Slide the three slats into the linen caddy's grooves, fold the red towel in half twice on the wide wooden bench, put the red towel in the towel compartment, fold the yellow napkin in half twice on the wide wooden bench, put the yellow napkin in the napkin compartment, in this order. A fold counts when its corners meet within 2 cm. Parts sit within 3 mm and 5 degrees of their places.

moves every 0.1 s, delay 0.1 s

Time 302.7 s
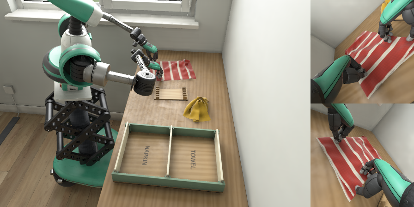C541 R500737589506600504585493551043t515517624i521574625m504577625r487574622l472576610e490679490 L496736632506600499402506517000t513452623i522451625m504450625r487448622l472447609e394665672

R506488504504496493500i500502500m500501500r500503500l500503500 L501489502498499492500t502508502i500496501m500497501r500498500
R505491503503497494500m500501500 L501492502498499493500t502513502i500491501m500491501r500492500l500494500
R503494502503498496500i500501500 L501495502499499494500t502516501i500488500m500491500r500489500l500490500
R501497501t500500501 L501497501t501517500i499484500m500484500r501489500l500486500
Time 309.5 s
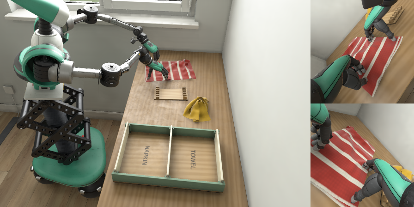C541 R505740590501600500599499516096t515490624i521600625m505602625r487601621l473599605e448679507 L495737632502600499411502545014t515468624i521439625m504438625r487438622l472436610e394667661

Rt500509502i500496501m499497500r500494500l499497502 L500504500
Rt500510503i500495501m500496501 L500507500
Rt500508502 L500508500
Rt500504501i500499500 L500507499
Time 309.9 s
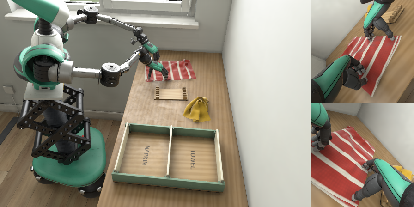C541 R505740590501600500599499516088t515495625i521596626m504600625r487595621l472595607e448679507 L495739632502600499411502545014t515468624i521439625m504438625r487438622l472436610e394669661

Rl500501500 L500506499500500501500
R498502500t500501500i500502500m500499500r500501501l500502499 L498504500
R496502499500501500500t500497500i500504500m500501500r500505501l500505498 L496502500500501500500
R493502499t501495498i500506499m500502499r500507500l500506497 L493502500
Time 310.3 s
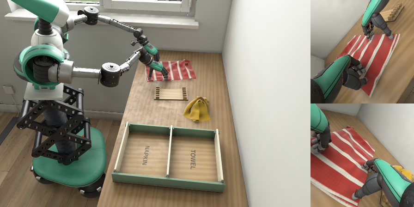C541 R504740590501600500599499516086t514498626i521598626m504600626r487597622l472597606e448679506 L494740631502600499411502545013t514467624i521439625m504438625r487438622l472436610e394669661

R489502499500502500500t501493498 L491502500500502500500
R487502499500502500500t501494499m500501500 L489502500500502501500
R485501500500502500500 L488502500500502501500t501501501i501500500
R484500500500503500500 L488502501500502501500t501502501
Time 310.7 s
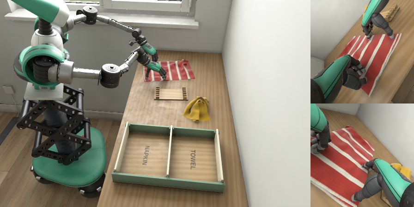C541 R500740589501600500599499514095t515491624i521600626m504603625r487602621l472600605e448680505 L491740631502600499412502547013t515467624i521439625m504438625r487438622l472436610e391669663

R484500499 L488502500500503500500m501500500
R485500499500502501500t500503501m500498500r500497500l500499500e501498497 L488502500500503500500
R485500499500503501500t500508502i500501500m500497500r500496500l500498501 L488502500500503501500
R485500500t500510502i500499500m500496500 L487502500
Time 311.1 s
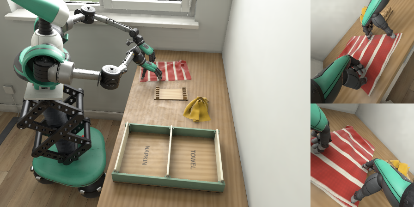C541 R492740589501600501600499509093t515493625i521599626m504603625r487600621l473597606e448680503 L486740631502600500414502551013t515467624i522439625m505438625r487438622l472436610e387669665

R486501500500502500500t500507502r500498500 L487501500500502501500t501503501i499500500m499500500e491496505
R485501499500503500500t500502500r500498500l499500500 L487502499500503500500
R485501499t500499500i500501500r500497500 L488502499500503500500t501503500
R485502499499502500500t500497499 L488503499
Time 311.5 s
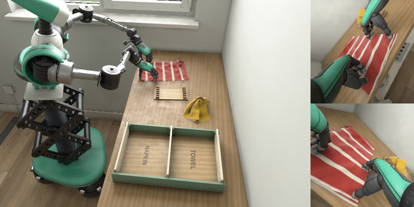C541 R486740588501600501600499506084t515500626i521599626m504600625r487597621l472595607e448681502 L481740631502600500416502554014t515467625i521438626m504438625r487438622l472436610e383668667

R486501499499503500500t500496499 L488503500499502501500t501503500
R486501499 L489502500499503501500
R487501500500502500500t500496499i500501499 L489502500
R490501500 L492502500500501500500
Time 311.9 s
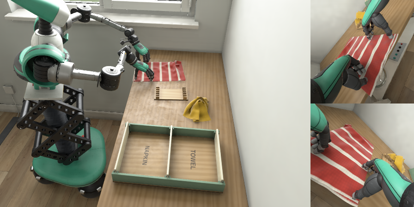C541 R480740588501600500600499502087t515497625i521599626m504600625r487596621l472595607e448682502 L476740631502600499418502557015t515468624i521438625m504438625r487438622l472436610e380668669

R494500500 L494501500500501500500t500505501i501498500m500497500r500497500l500497500
R497495500t501497500m500501500r500502500l500503499e501495500 L496496500t500506501i501497500
R498489500t501497499i500505498m500502500r500505500l500505498 L498490500i501497500
R494486501501497496500t500495499i500507498m500504500r500507500l500507496 L497487501498496496500t500507500i500494500m500495500r500495500l500494500
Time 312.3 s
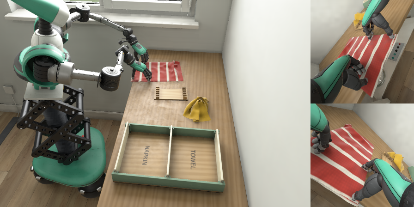C541 R478739588501600500600499502089t515494625i521596627m504600625r487596621l472596606e448680502 L475739631502600499418502557021t515472625i521436625m504436625r487435622l472434610e378667669

R488487502501493492500t500497499m500503500r500506500 L494489503496492492500t500500499i499498500m500498500r500498500l500498500
R485488502501492490500 L492491504495490491500t500504499i499494500m500494500r500494500l500493500
R484489503501491489500i500502499m500499500l499503499 L493492503495490490500t500499500i500499500m500498500r500498500l500499500
R484491503501491489500m500499500 L493493503495490490500t500506500i500493500m500493500r500493500l500493500
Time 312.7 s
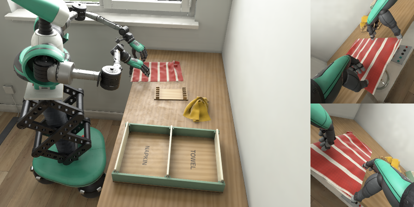C541 R474733589513599502599487511096t515491624i521601626m504603625r487603621l473599605e449679499 L473735632513599494413514547029t515476624i521431625m504431625r487431622l472429610e368666672

R485490503501492490500 L493493503494491491500t500501500i500498500m500498500r500498500l500498500
R488492503501493492500e501494498 L495494502495493493500t500507500i500493500m500493500r500493500l500493500
R491495502501495495500 L496496501497495495500t500507500i500493500m500493500r500493500l500493499
Lt500507500
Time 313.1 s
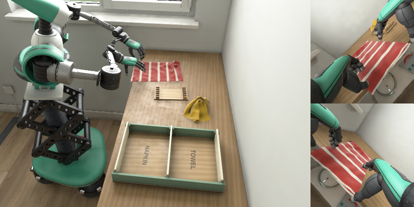C541 R468729590526596507594473523094t515491624i521598627m504602625r487603621l472602604e449677498 L471732633527596490410529534043t515482624i521424626m504424625r487423622l472421610e361666674

R499500500500500499500
L501500500500500500500l500499500
L500500500
hold
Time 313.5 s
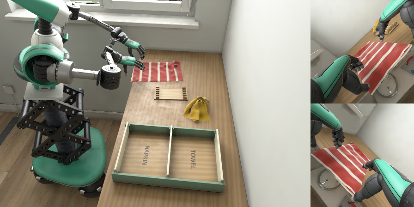C541 R468729590527596507593472523094t515491624i521598627m504602625r487603621l472602604e449677498 L471732633527596490410529533050t515486624i521421626m503421625r487420622l472418609e361667674

Lt500501500i500499500
R500502500500499499500
R499505500501498497500 L499500499500500499500t500502500i500498500m500498500r500498500l500498500
R498509500502497495500 L497501499500500498500i500498500
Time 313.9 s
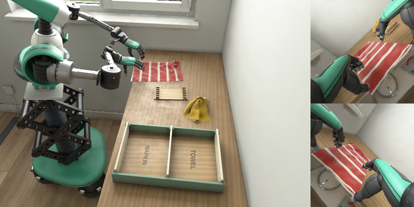C541 R468730590529595508592470524094t515491624i521598627m504602625r487603621l472602604e449677498 L470732633528595490411530533051t515486624i521420626m503420625r487420622l472418609e360667674

R498512500502496493500 L496501499499500498500t500502500r500498500l500498500
R498515500502495491500 L494501499499500498500t500503500i500497500m501497500r500497500l500497500
R497516501503495491500 L494501499499500497500t500502500i500498500m501498500r500498500l500498500
R497519500503497491500e498509503 L494502499498500496500t500504500i500496500m500496500r500496500l501499501
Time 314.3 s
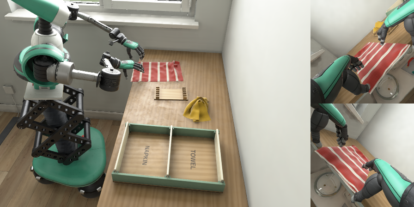C541 R467737591541590514585457529094t515491624i521598627m504602625r487603621l472602604e448681497 L468732632532594488412535533057t515489624i521417626m504417625r487417622l472414609e358667674

R498521499503499491500 L494502499498500497500t500502500i500498500m500498500r500498500l500499500
R499518499503500493500 L494503500499500497500t500505500i500496500m500495500r500495500l500496500
R498512499502500495500 L495502499499500497500t500502500i500498500m500498500r500498500l500497500
R499509499 L495504498499500497500t500505500i500495500m500495500r500495500
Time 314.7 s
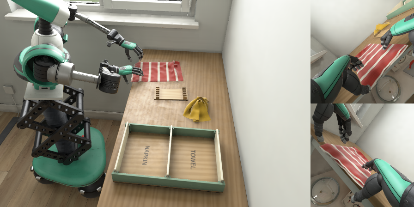C541 R467744591549585517581448528094t515491624i521598627m504602625r487603621l472602604e447685499 L466733632537592486414539532065t515493624i521413626m504413625r487413622l472410609e355668674

R499508499500500499500 L497504499499500496500t500502500i500498500m500498500r500498500l500499500
R500507500 L498506500498500496500t500505500i500495500m500495500r500495500l500495498
R500507500 L499507500498499497500t500502500i500498500m500498500r500498500l500497499
R499505500 L500508499499499497500t500505500i500496500m500495500r500496500l500495498
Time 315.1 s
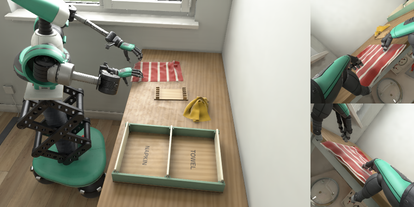C541 R467747591550585517580447528094t515491624i521598627m504602625r487603621l472602604e446687499 L465736632541590485416544531073t515497624i521409626m504409625r487408622l473409608e353670674

L500509498499500497500t500503500m500498500l500497499
R498501500i500505498e501497502 L500509498499500497500t500505500i500496500m500496500r500496500l500496498
R496500500 L500510500499500496500t500502500
R493500500i501505498 L501510500499500496500t500504500i500496500m500496500r500496500l500496498
